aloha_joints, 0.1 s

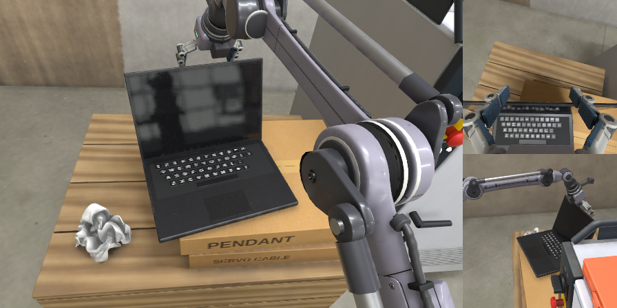R joints 34 61 89 2 58 -3, 658 -430 994, 45 -27 -85, -51 -86 0, 106. Camera 223 57 1368, 39 -57 -72, -77 -63 9
[0.585, 1.063, 1.558, 0.027, 1.012, -0.052, 1.00]

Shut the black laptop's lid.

[0.585, 1.055, 1.569, 0.027, 1.012, -0.052, 1.00]
